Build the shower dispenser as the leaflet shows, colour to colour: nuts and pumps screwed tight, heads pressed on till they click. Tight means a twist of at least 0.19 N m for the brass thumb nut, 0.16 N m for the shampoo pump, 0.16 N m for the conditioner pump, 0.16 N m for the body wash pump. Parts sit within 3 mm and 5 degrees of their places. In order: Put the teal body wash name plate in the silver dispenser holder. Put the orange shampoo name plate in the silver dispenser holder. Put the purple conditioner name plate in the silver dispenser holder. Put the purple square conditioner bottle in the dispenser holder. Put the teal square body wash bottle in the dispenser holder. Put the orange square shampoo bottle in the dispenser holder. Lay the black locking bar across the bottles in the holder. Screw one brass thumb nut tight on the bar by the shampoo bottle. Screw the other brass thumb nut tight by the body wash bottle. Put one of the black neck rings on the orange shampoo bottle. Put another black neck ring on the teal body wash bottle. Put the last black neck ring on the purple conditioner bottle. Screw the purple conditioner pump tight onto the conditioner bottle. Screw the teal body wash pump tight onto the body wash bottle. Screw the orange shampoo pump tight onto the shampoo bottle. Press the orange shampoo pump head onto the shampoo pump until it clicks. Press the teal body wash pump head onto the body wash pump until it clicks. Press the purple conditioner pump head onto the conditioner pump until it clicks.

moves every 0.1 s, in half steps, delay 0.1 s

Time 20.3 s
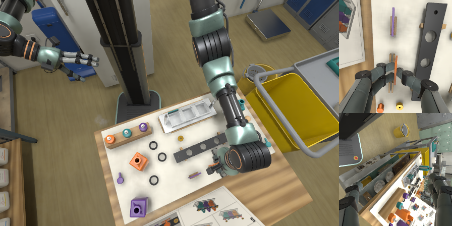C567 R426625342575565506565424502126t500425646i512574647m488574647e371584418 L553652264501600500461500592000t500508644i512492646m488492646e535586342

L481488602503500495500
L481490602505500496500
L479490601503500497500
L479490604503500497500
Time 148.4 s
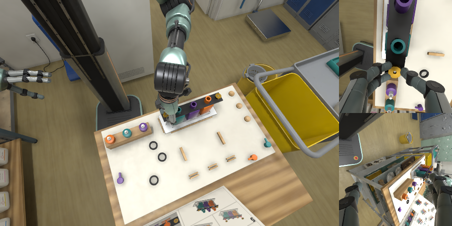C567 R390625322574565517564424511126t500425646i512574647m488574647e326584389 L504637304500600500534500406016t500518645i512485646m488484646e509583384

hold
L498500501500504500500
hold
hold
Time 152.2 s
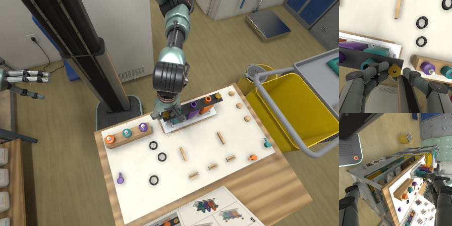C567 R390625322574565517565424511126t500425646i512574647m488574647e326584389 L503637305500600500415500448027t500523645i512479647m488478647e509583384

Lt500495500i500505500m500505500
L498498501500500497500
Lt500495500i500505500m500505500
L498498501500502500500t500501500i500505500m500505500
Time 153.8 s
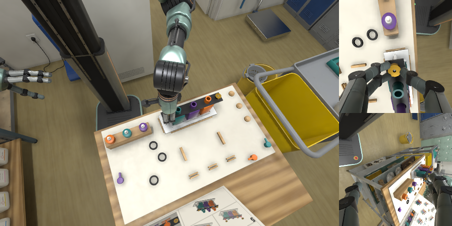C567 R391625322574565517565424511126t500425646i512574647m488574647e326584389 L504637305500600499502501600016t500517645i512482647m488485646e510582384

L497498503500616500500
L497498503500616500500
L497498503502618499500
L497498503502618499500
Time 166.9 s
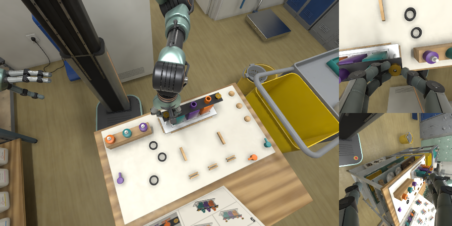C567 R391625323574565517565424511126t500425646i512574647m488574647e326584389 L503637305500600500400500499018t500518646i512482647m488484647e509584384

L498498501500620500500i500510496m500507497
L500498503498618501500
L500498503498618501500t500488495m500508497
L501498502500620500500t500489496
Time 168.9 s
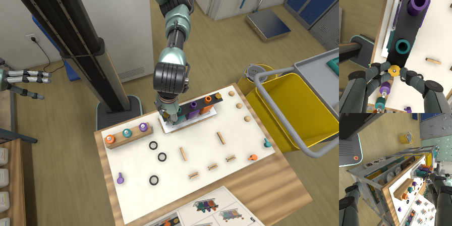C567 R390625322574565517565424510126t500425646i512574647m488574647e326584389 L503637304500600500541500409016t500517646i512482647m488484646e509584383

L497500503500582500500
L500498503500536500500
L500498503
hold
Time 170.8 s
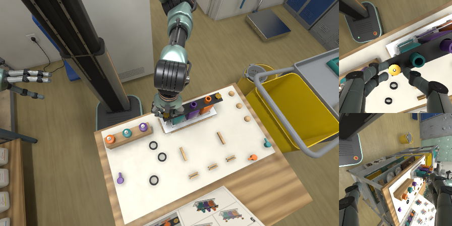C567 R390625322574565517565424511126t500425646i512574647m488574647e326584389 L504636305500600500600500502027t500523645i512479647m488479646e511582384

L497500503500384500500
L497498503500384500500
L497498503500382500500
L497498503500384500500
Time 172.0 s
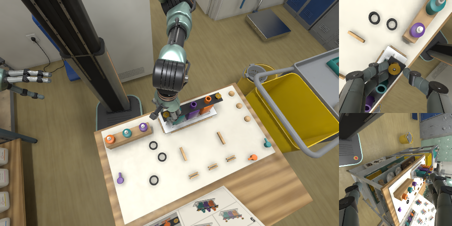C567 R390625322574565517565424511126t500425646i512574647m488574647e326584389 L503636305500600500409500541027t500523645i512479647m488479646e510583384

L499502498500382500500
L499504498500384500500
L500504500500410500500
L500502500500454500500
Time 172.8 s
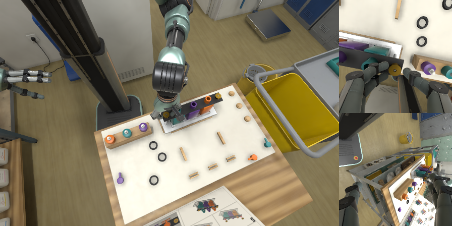C567 R390625322574565517565424511126t500425646i512574647m488574647e326584389 L503637305500600500415500448027t500523645i512479647m488479646e508584383

L498500501497500500500t500496500i500505500m500505500
L497500500
Lt500496500i500505500
L498498501500508500500t500496500i500501500m500505500
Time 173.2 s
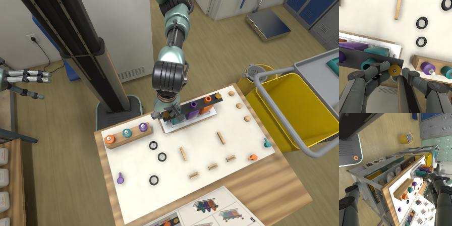C567 R391625323574565517565424511126t500425646i512574647m488574647e326584389 L503637305500600499415500448020t500520645i512481647m488482647e509584384

L498498501500548500500t500496500m500505500
L498498501500592500500t500501500m500502500
L498498501500612500500t500497499i500505498m500502499
L498500501500616500500t500493497i500509497m500505498
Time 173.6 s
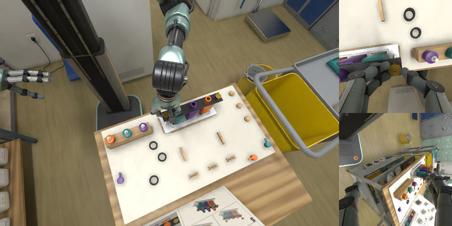C567 R390625323574565517565424511126t500425646i512574647m488574647e326584389 L503637305500600499400500490019t500519646i512481647m488484647e509583384

L500500500500616500500t500489496i500511497m500508497
L497498500500616500500i500510497
L497498500500618500500i500510497
L497500500500616500500
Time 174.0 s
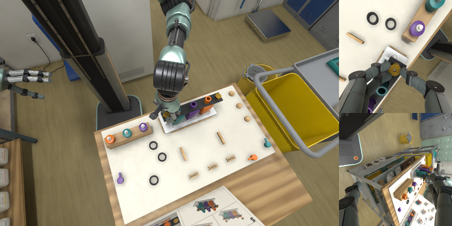C567 R391625323574565517565424511126t500425646i512574647m488574647e326584389 L503637305500600500436500577015t500517645i512483647m488485646e510583384

L497500500500616500500
L497498500500618500500
L497498500501616502500
L496500501501620502500
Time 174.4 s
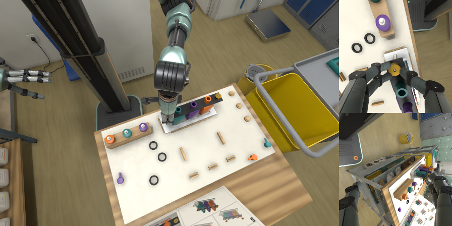C567 R391625322574565517565424511126t500425646i512574647m488574647e326584389 L504637305500600500517500599015t500517645i512483647m488486646e510583384

L496500501500616500500
L497500503500614500500
L497500503500612500500
L497500503500612500500
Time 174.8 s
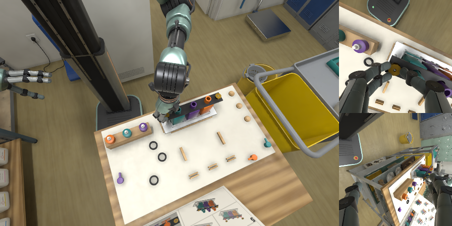C567 R391625322574565517565424510126t500425646i512574647m488574647e326584389 L504637305500600500585500553015t500517645i512483647m488486646e509583383

L497500503500614500500
L497500503500618500500
L497500503502620499500
L497500503502618499500
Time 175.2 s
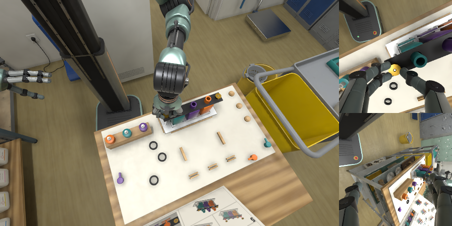C567 R390625322574565517565424510126t500425646i512574647m488574647e326584389 L503637304501600500596499471015t500517645i512483647m488486646e509584383

L498500504500620500500
L500500503500618500500
L500500503502616499500
L500500503502612499500
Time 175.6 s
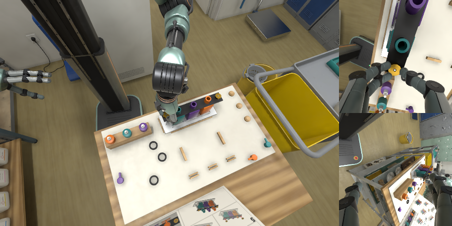C567 R390625322574565517564424511126t500425646i512574647m488574647e326584389 L503637304501600500548499412015t500517645i512483647m488486646e508584383

L501500502500578500500
L501500502500532500500
hold
hold
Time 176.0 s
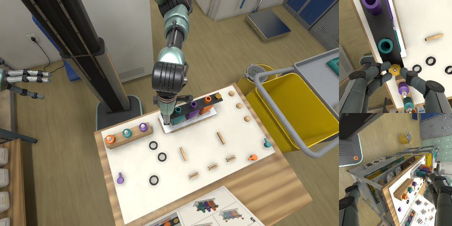C567 R390625322574565517564424511126t500425646i512574647m488574647e326584389 L503637304501600500505500400015t500517645i512483647m488486646e508584383

Lt500495498i500506498m500504499
Lt500499500i500501500m500501500
Lt500501500i500499500m500499500
L501500502500492500500t500502500i500497500m500497500
L503498500500454500500t500503500i500496500m500496500
L503494500500414500500t500503500
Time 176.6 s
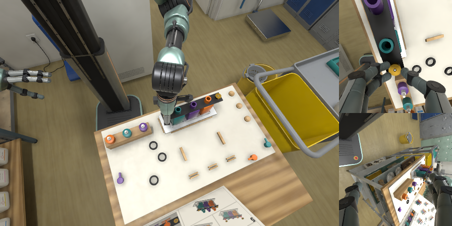C567 R390625322574565517564424511126t500425646i512574647m488574647e326584389 L503637304500600500519500402020t500520645i512480647m488484646e508584383

L501494502500398500500m500497500
L500494503500392500500t500500499
L500496503500394500500t500501500m500497500
L498498501500394500500
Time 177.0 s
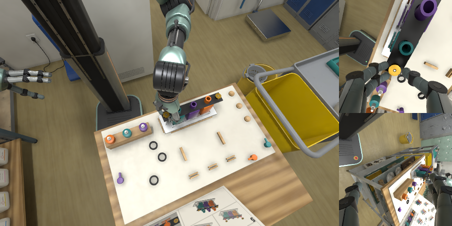C567 R391625322574565517565424511126t500425646i512574647m488574647e326584389 L504636305501600500582500443025t500521645i512478647m488481647e510583383

L498498501500392500500
L498498501500394500500
L500498503500392500500
L498498504500392500500
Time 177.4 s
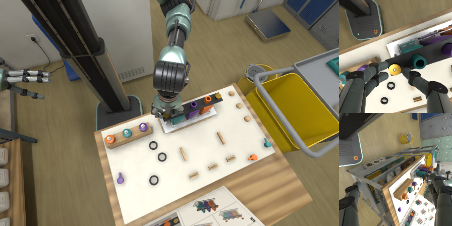C567 R390625322574565517565424511126t500425646i512574647m488574647e326584389 L504636305500600500600500510026t500522645i512478647m488479647e510583383

L497498503500394500500
L497500503500392500500
L498500501500392500500
L498498501500390500500
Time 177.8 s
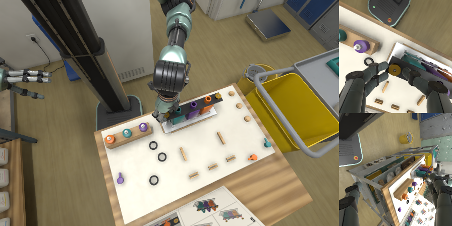C567 R390625322574565517565424511126t500425646i512574647m488574647e326584389 L503636305500600501563500578026t500522645i512478647m488479647e510583384

L497498500500394500500
L496498501500392500500
L496498501500390500500
L498498501500394500500
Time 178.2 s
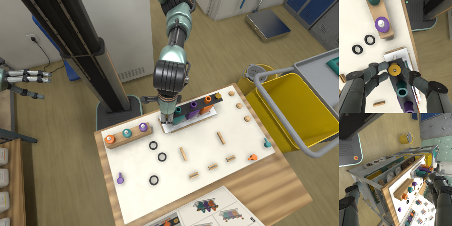C567 R390625322574565517565424511126t500425646i512574647m488574647e326584389 L503636305499600500478500598026t500522645i512478647m488479647e510583384

L498498501500394500500
L497500500500392500500
L497508500500394500500
L497514500500400500500
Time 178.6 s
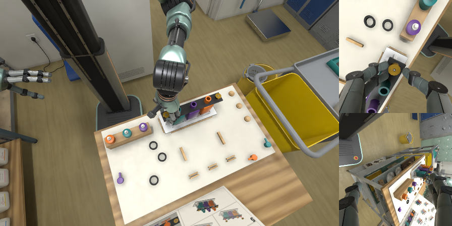C567 R391625322574565517565424511126t500425646i512574647m488574647e326584389 L503637305499600500416499554026t500522645i512478647m488479647e510583384

L497510500500434500500
hold
hold
hold
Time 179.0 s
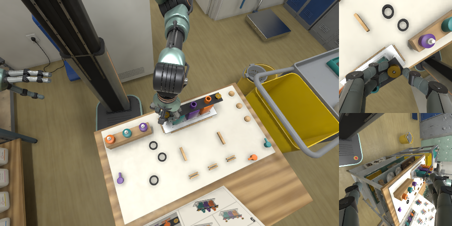C567 R390625322574565517565424511126t500425646i512574647m488574647e326584389 L503638305499600500404499527026t500522645i512478647m488479647e508584384

L500498500499500498500t500496500i500506499m500505500
hold
L498498501i500506499m500505500
L498498501502498499500i500505500m500504500
Lt500492497i500507498m500507497
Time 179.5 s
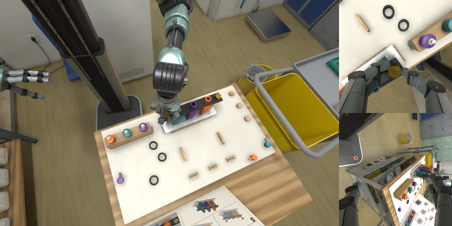C567 R391625322574565517565424511126t500425646i512574647m488574647e326584389 L503638305500600500404500526020t500519645i512482647m488483647e508584384

L498498501500504500500t500482492i500514494m500514494
L497498503500530500500t500475488i500518492m500519492
L497498503500556500500t500477489m500517493
L498496501500568500500t500477489i500518492m500517493
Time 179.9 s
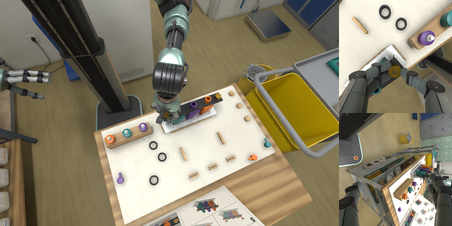C567 R391625322574565517565424511126t500425646i512574647m488574647e326584389 L503638305500600500411500545015t500517644i512484646m488485646e508584384

L498496501500568500500i500519492
L498498501500544500500t500479490
Lm500515494
L497496500
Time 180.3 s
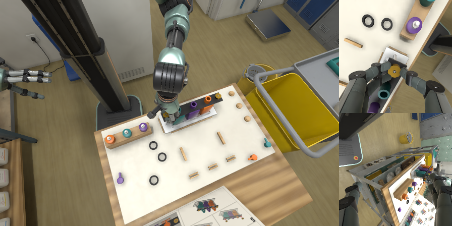C567 R391625322574565517565424511126t500425646i512574647m488574647e326584389 L503638305500600500430500571015t500516644i512484646m488486646e508584384

hold
L497498500500506500500i500518492
L497496500500528500500t500480491i500518493
L497496500500548500500
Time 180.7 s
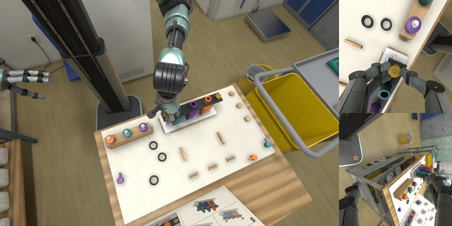C567 R391625323574565517565424511126t500425646i512574647m488574647e326584389 L503638305500600500436500577015t500516644i512483646m488486646e508584384

L497498500500536500500
hold
L496496501500504500500m500513495
hold
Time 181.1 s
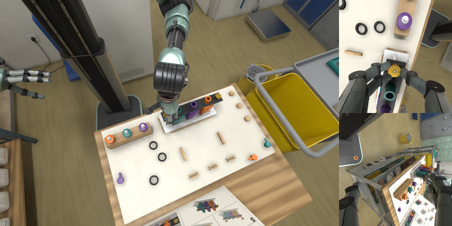C567 R391625323574565517565424511126t500425646i512574647m488574647e326584389 L503638305500600500448500586015t500516644i512483646m488486646e508584384

Lt500485494i500514495m500510497
Lt500495498i500505498m500504499
Lt500501500i500499500m500499500
Lt500502500i500498500m500498500
L496498498500496500500t500503500i500497500m500497499
L496498498500474500500t500503500
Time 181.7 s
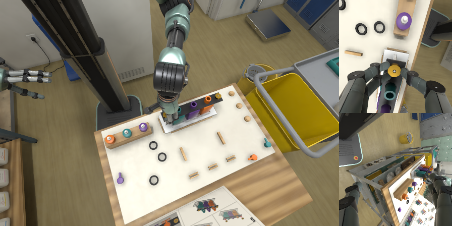C567 R391625323574565517565424511126t500425646i512574647m488574647e326584389 L503638305500600500449500586019t500518645i512481647m488484646e509584384

L496500498500452500500
L497500500500442500500t500501500
L498498501500446500500t500499500
L498498501500466500500
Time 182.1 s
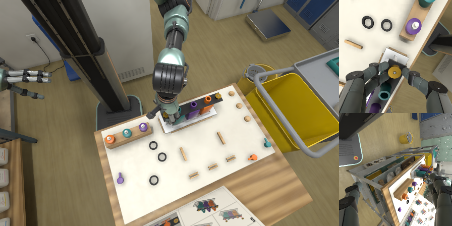C567 R390625322574565517565424511126t500425646i512574647m488574647e326584389 L503638305500600500423500563024t500521645i512479647m488481646e508584384

hold
L498500501499498498500
hold
L498498501500500500500
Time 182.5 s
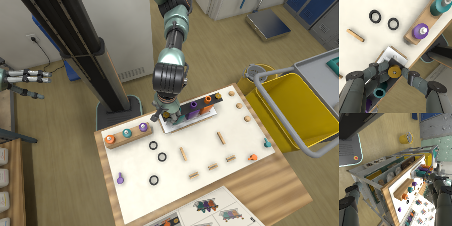C567 R391625322574565517565424511126t500425646i512574647m488574647e326584389 L503638305500600500417500555023t500520645i512479647m488481646e508584384

hold
hold
Lt500498501i500505500m500502501
L497498500t500497501m500503501
L497498500500498500500t500497501i500506500
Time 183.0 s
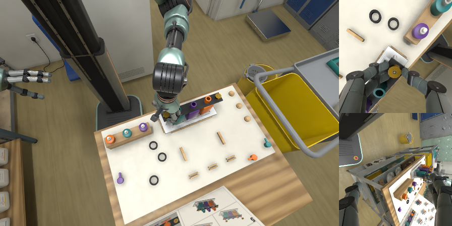C567 R391625322574565517565424511126t500425646i512574647m488574647e326584389 L503638305500600500417500555020t500519645i512481647m488482646e508584384

Lt500497499i500503499m500502499
Lt500489495i500509496m500508496
L498500501500508500500t500482491i500514494m500514494
L497498503500546500500t500486494i500511496m500511496
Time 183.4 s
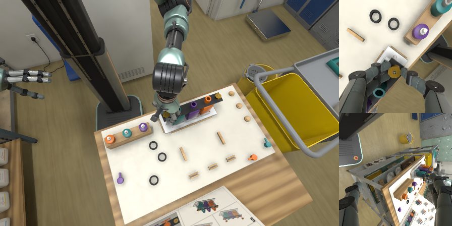C567 R391625322574565517565424511126t500425646i512574647m488574647e326584389 L503638305500600500417500556016t500517645i512484646m488483646e508584384

L498498504500588500500t500486494i500511496m500511496
L500498503500610500500t500484493i500513495m500513495
L497496500500606500500t500482492i500516494m500514495
L494496500500570500500t500479490i500520492m500513495
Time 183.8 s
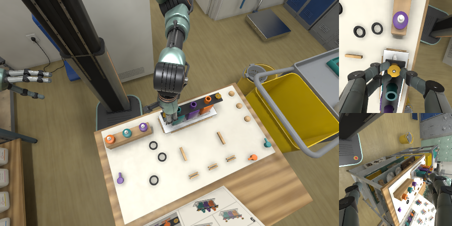C567 R391625323574565517565424511126t500425646i512574647m488574647e326584389 L504638306500600500474500597014t500515644i512481647m488488644e508584384

Lt500479489i500523490
L489496499500506500500i500525490
Lt500480490m500508497
Li500524491m500507498
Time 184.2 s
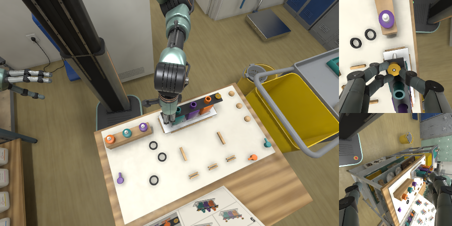C567 R391625322574565517565424511126t500425646i512574647m488574647e326584389 L504638306501600500485500599013t500515644i512480647m488490644e509584385

Lt500485494i500518494m500506498
Lt500495498i500507498m500502499
Lt500501500i500499500m500500499
Lt500502500i500498500m500498499
Lt500503500i500497500m500497499
Lt500504500i500496500m500497500
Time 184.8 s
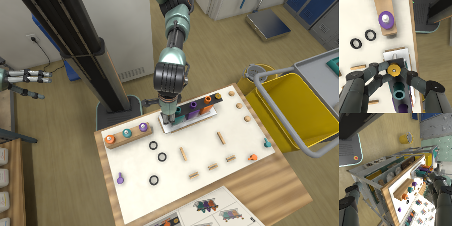C567 R391625322574565517565424511126t500425646i512574647m488574647e326584389 L504638305501600500485500599019t500518645i512478647m488486645e508584384

Lt500506500i500496500m500492501
Li500499500m500491502
Lt500503501m500491502
Lt500502501m500494501
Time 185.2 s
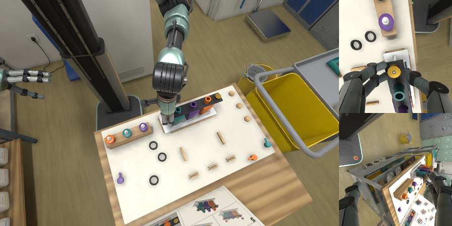C567 R390625322574565517565424511126t500425646i512574647m488574647e326584389 L503638305500600500485500599029t500523645i512475647m488478646e508584384

Lm500499500
hold
L500496500
L501478502
L507462499500496500500m500501500
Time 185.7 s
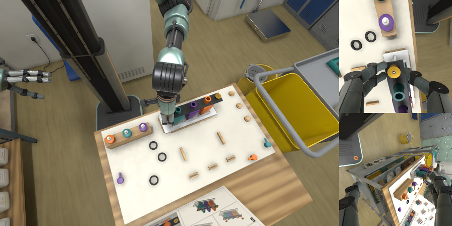C567 R390625322574565517565424511126t500425646i512574647m488574647e326584389 L503637305500600500485500599032t500524646i512476647m488476646e510583384

L533462495500486500500
L560468490500476500500
L577480488501470502500
L576492486500472503500
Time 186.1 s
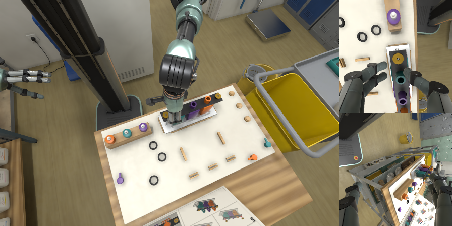C567 R390625323574565517564424511126t500425646i512574647m488574647e326584389 L512630304501600500473500596031t500524646i512476647m488476646e523570382

L562496488498476501500
L537496494499484498500
L516496497
hold
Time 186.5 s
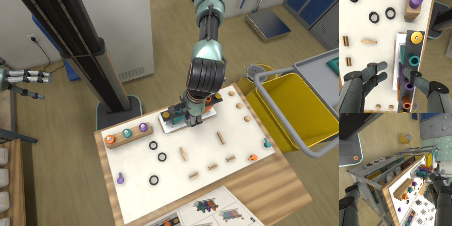C567 R391625322574565517565424511126t500425646i512574647m488574647e326584389 L523630301500600500459500591031t500524646i512476647m488476646e528564380

hold
hold
B500500501
B503498510
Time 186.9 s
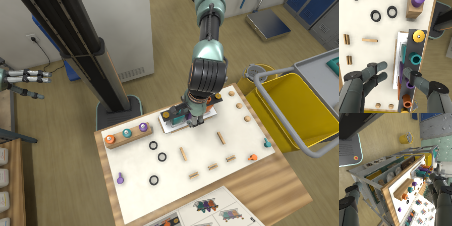C567 R391625322574565517565424511126t500425646i512574647m488574647e326584389 L524630301500600500459500591031t500524646i512476647m488476646e528564380

B509496527
L497498500 B514493544
B518492556
B520491561
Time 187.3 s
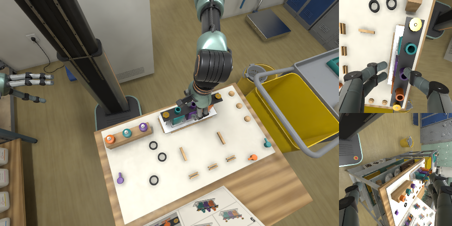C567 R395625316571565525563424518126t500425646i512574647m488574647e323584375 L530629311500600500448500586031t500524646i512476647m488476646e525564390

B519491559
B516492551
B512495537
B506498518
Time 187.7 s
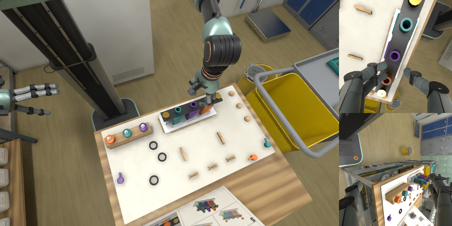C567 R402625307567565536559424527126t500425646i512574647m488574647e322584355 L536630322500600500436500577031t500524646i512476647m488477646e519564400

hold
hold
hold
L497498500
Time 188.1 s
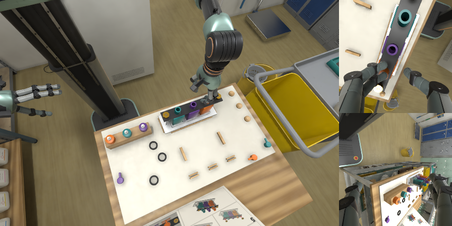C567 R402625308567565536559424528126t500425646i512574647m488574647e322584355 L536630324500600500435500576031t500524646i512476647m488477646e519564401

hold
hold
hold
hold
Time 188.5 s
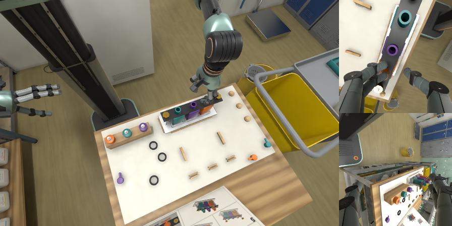C567 R402625308567565536559424528126t500425646i512574647m488574647e322584355 L536630323500600500435500576031t500524646i512476647m488477646e519564401

hold
L521500506500490500500
L548502509500480500500
L570504513500472500500
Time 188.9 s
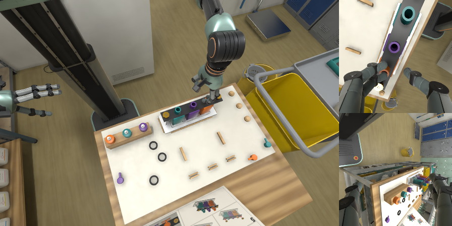C567 R402625308567565536559424528126t500425646i512574647m488574647e322584355 L539630324500600500432500573031t500524646i512476647m488477646e520564401

L580504515500468500500
L570502513500472500500
L548500509500480500500
L521500506
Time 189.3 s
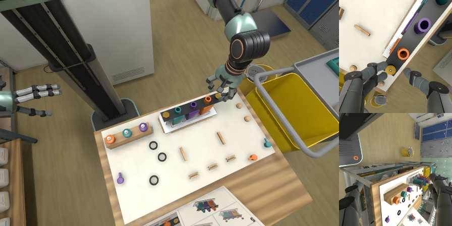C567 R402625308567565536559424528126t500425646i512574647m488574647e322584355 L555631327499600500418499558031t500524646i512476647m488477646e523560399

L504498502500496497500
hold
hold
hold
